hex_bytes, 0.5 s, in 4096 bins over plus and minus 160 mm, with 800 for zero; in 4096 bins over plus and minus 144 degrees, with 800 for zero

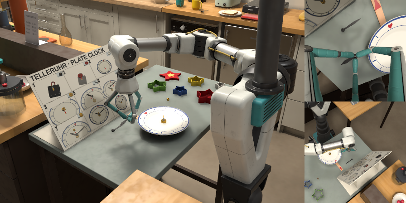R -97 666 1012, -1 100 1, 99 1 -12, 8, tips 0 -11 166, 9 5 167, -10 5 167. Camera 728, 0 49 87, 100 1 0

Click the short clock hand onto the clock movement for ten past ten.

B39C6083E8017FD998FFF800800800800800800800800800
